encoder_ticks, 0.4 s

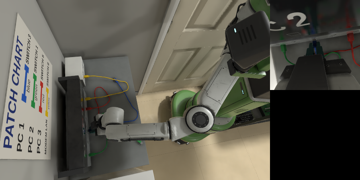R joints -69 66 98 62 -64 -42 -15, 904 313 57, 50 11 -86, 22 -97 0, 13. Torso joints 540. Base. Camera 779 457 919, -9 -41 -91, -99 -4 12
1259,2804,3165,2757,1316,1567,1881,13,540,0,0,2048

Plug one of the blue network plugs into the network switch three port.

1275,2800,3154,2730,1306,1573,1900,0,540,0,0,2048
